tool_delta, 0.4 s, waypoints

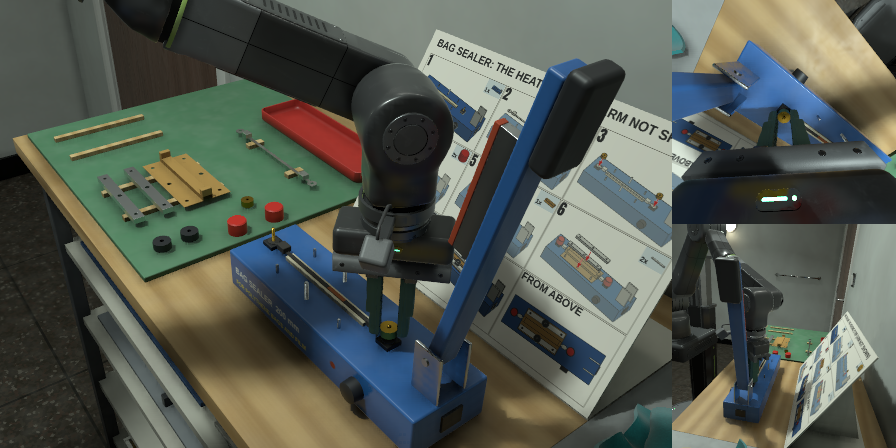R 58 486 552, 0 100 0, -98 0 17, 17. Base. Camera 571, 0 55 83, 100 -1 0

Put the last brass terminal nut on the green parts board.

R497502475500500497483
